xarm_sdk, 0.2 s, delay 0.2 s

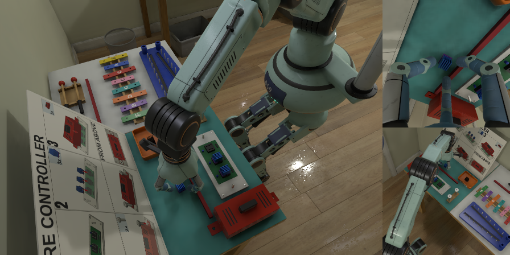R 524 307 841, 0 0 -100, -98 -19 0, 41, tips 0 -29 147, 24 14 147, -24 15 146. Camera 573 555 1420, -19 -56 -81, -94 33 -1
arm.set_servo_cartesian([524.3, 307.4, 840.9, 179.9, 0.0, -79.1])
arm.set_gripper_position(244)
arm.move_thumb(0.0, -28.7, 146.5)
arm.move_index(24.4, 14.2, 146.6)
arm.move_middle(-24.3, 14.6, 146.3)

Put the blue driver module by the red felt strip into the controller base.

arm.set_servo_cartesian([523.6, 307.1, 827.9, 180.0, 0.0, -79.1])
arm.set_gripper_position(247)
arm.move_thumb(0.0, -29.1, 146.3)
arm.move_index(24.1, 14.3, 146.1)
arm.move_middle(-24.0, 14.5, 146.4)
